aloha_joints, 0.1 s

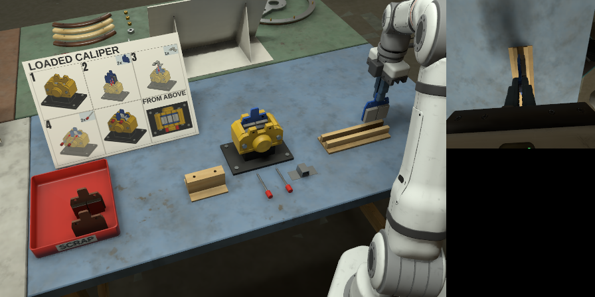R joints 74 22 97 0 61 -118, 202 -505 962, 0 0 -100, -69 72 0, 4. Torso joints 405. Base. Camera 162 482 1661, 34 -63 -70, -90 -44 -4
[1.295, 0.379, 1.701, -0.002, 1.061, -2.055, 0.04, 0.405, 0.000, 0.000, 0.000]

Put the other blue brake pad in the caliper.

[1.296, 0.370, 1.686, -0.002, 1.087, -2.056, 0.00, 0.405, 0.000, 0.000, 0.000]
